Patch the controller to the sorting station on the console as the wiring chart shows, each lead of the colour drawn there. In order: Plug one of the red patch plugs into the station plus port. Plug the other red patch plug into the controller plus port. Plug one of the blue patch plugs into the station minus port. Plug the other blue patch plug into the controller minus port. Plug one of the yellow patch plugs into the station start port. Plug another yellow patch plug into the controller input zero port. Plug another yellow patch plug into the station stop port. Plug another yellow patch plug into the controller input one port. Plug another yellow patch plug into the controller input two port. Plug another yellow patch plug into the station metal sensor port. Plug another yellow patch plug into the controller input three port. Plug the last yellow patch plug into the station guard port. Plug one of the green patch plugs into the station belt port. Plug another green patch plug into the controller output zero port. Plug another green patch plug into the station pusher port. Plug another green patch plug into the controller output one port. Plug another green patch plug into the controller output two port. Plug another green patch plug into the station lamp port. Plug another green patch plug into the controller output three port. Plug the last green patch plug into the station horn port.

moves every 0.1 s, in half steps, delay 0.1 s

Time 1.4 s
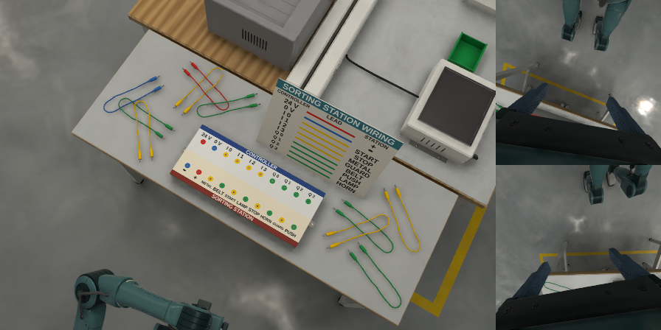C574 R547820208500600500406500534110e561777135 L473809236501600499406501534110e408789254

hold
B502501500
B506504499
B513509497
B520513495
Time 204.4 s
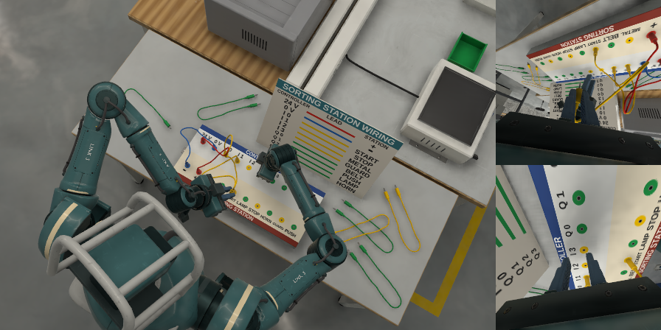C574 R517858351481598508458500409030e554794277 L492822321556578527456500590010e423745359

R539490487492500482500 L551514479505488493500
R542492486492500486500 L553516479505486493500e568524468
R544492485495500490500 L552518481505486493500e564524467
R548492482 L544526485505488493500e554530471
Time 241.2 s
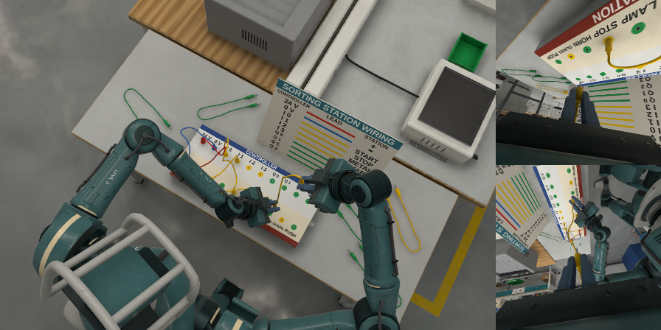C574 R534753312452584525453500411010e569749236 L525839316565574517474501597010e435766346

hold
hold
hold
hold
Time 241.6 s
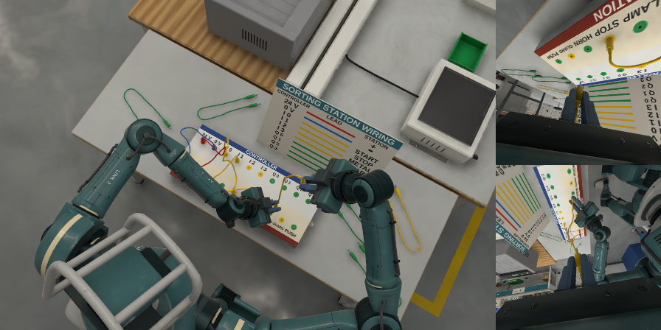C574 R535753312452584525453500411010e570749236 L525839316564575517474501597010e436766346

hold
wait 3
R501508503 L498498499
R502518505 L494496500500498500500
R505532510 L490492498499496502500
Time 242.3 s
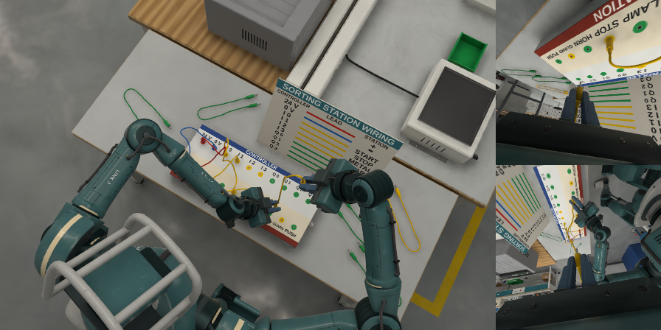C574 R535753312452584525453500411010e570749236 L525839315564575517474501597010e435766346

R506546513501500503500 L486488497
R506562517 L482486497499496504500
R507572522 L475484497499494504500
R508580524502498501500 L470478495499492504500
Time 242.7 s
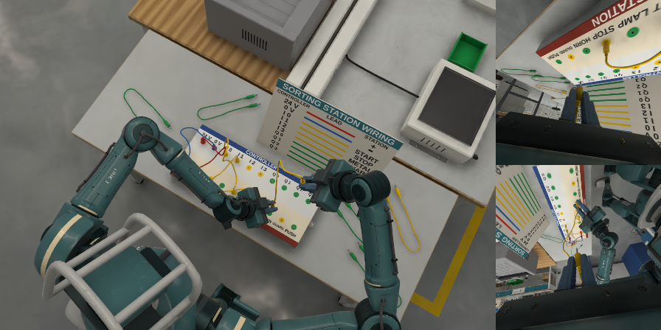C574 R536763315451583525454500411010e571754235 L522837315563576518472501596010e434764347

R507582526501498503500e503528499 L467474496498490506500
R507584526501500503500e502526501 L465472495498490506500
R507582526e502528507 L464472495500490506500
R506580524502500501500e501530509 L460474498500490506500
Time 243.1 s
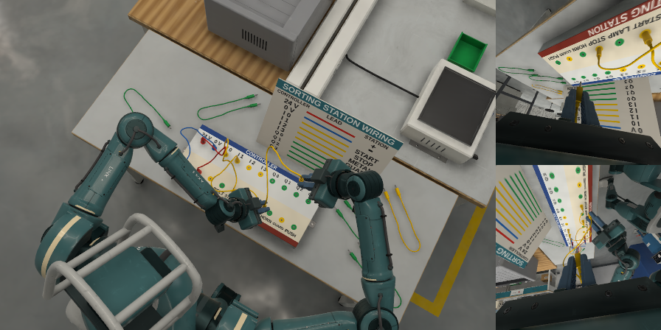C574 R537781321449582525454499411010e571760236 L515831314559578521465501594010e431760348

R505580521501498503500e500530506 L461478500498492506500
R501582520501498503500e499532508 L461482502499492504500
R499580521503500503500e498530510 L459482506499492504500e478480507
R496578522503500503500 L459484508499492504500e476478508
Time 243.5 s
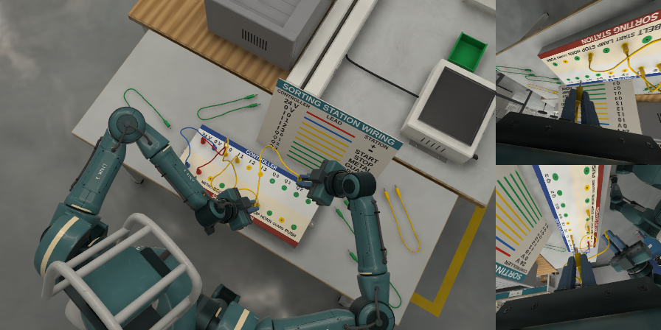C574 R538799326448581525456499410010e571767238 L506826314555580524459501591010e427755350

R494578521 L459486512499492504500
R490578520501498503500 L458492516499492504500
R490574522503498503500 L458490516499492502500
R490574522503498503500 L458490516499492502500
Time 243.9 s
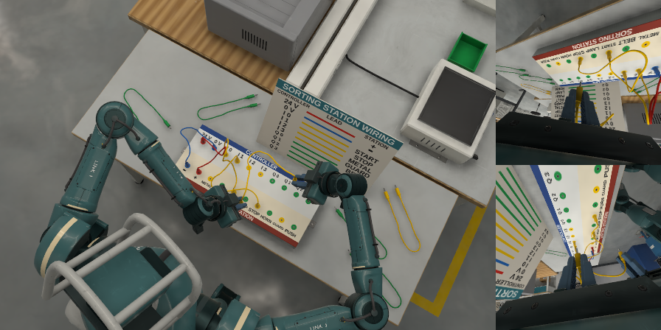C574 R536818331445579526457499410010e569776242 L496823316551582526453501588010e419751352

R488572521503498503500e490530522 L458492516499494502500
R488572521e489528524 L461494517499494502500
R488570521501500503500e487530523 L465494519499494502500
R483566521501500503500 L467496520
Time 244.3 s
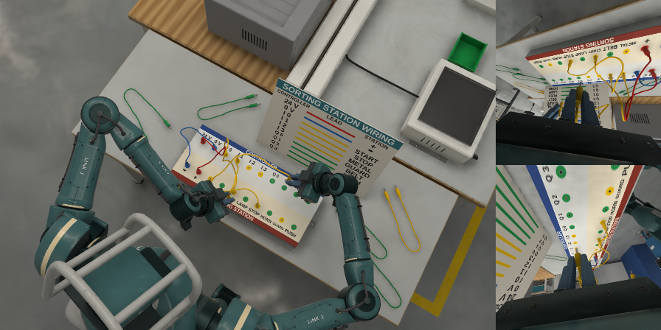C574 R534832335443578527458500409010e568781246 L488821319549583528449501586010e412750354

R476558523501500503500 L470500518500496500500e466492504
R467548524502500501500 L472502517500496500500
R461542524 L476502519
R458538525 L478504519499498502500
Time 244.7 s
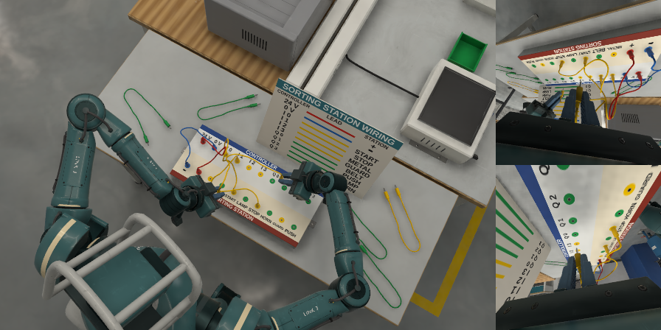C574 R529845340442576527458500409010e564788252 L481821323548583529446501584010e405748355

R458532525 L478504519
R459526523 L478504519500498500500
R460522521 L478502519
R464518521e483504528 L478502517500498500500
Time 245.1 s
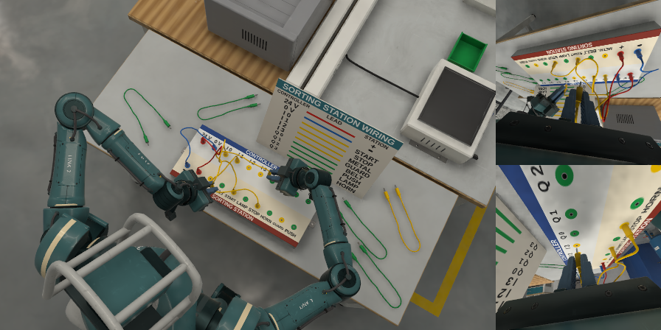C574 R519852345442577527458500409010e559793258 L476822327547583530445501584010e397749356

R469514520 L478502517
R471508521 L478502517502498501500
R471506519 L478504517502496501500
R470502517 L482502514
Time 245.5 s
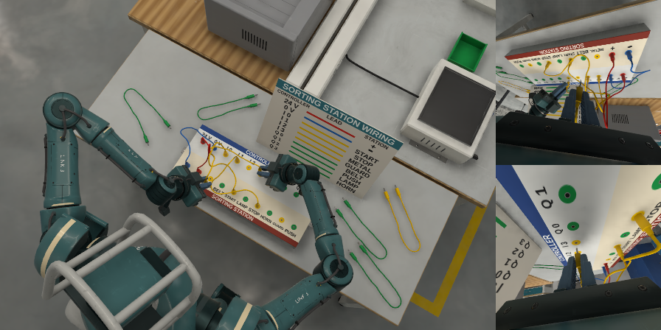C574 R512855349442577527458500409010e555794263 L472822331546583531444500583010e390750356

R471502515 L485502511e477496498
R476502512 L488500510e480494497
R481502512 L490500509e484498498
R488502508 L493500506e490500498
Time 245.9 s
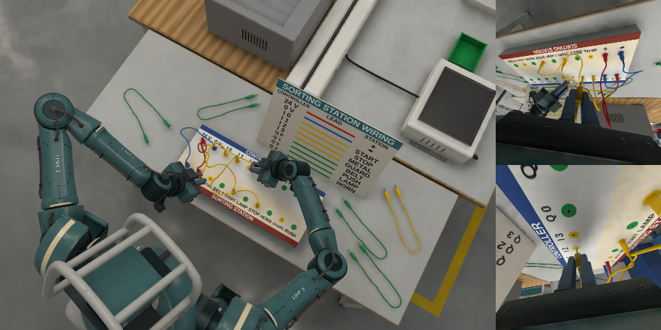C574 R506856352442577527458500409010e553795267 L468823334546583532443500582010e385749355

R492502505 L497502503
hold
hold
hold
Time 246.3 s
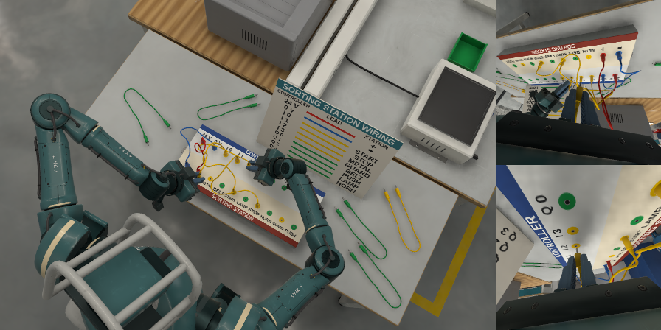C574 R504856354442577527458500409010e551795268 L467823335546583532443500582010e383750355

hold
hold
hold
R503500499
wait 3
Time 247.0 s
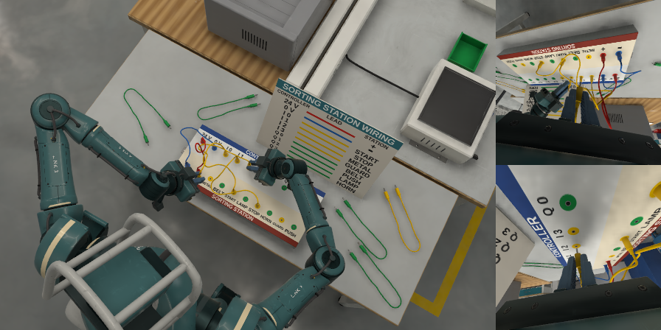C574 R504856354442577527458500409010e551795268 L467823335546583532443500582010e383750355

R500502500
R499504502
R499506502501498503500
R500506500
R500508500500500500500
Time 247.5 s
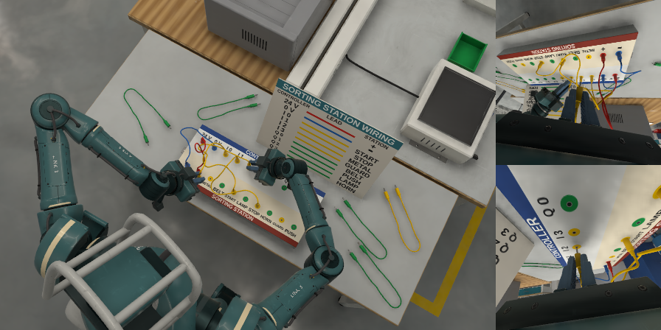C574 R504857354441576527459500409010e551796268 L467823335546583532443500582010e383750355

R498508499
R498508499
R500508500
hold
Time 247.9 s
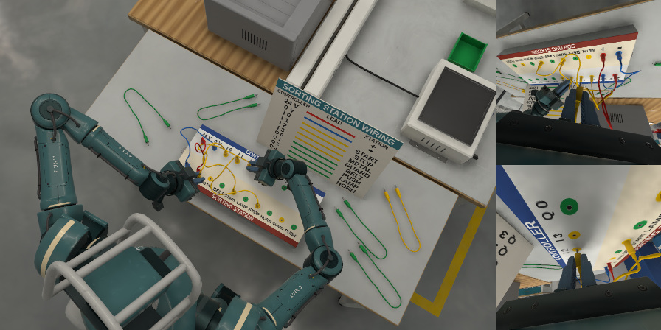C574 R504859354441576527458501409010e550797268 L467823335546583532443500582010e383750355

hold
hold
R500508500
R500512500
R500512500
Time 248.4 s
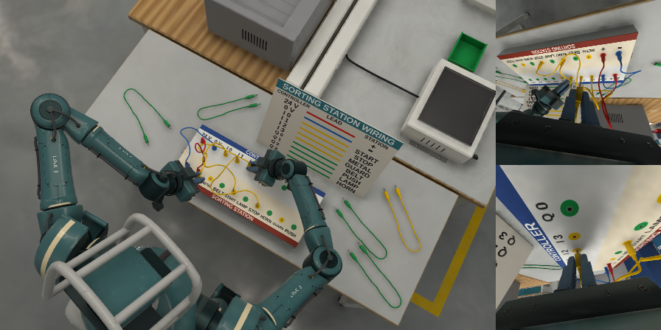C574 R504859354441576527459501409010e550797268 L467823335546583532443500582010e383750355

R502512501
R502516501
R503518499
R502520501
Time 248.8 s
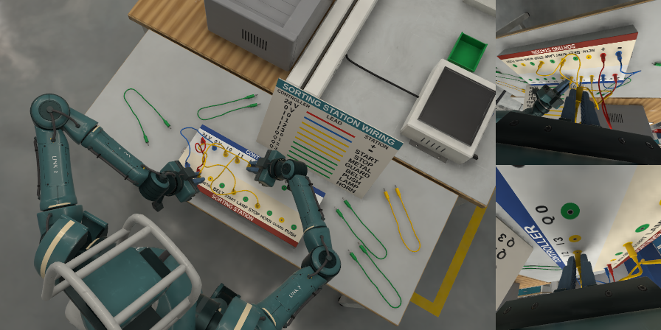C574 R504860354440575527459500409010e550798268 L467823334546583532443500582010e383750355

R500522500
hold
hold
R503510499
R503506499
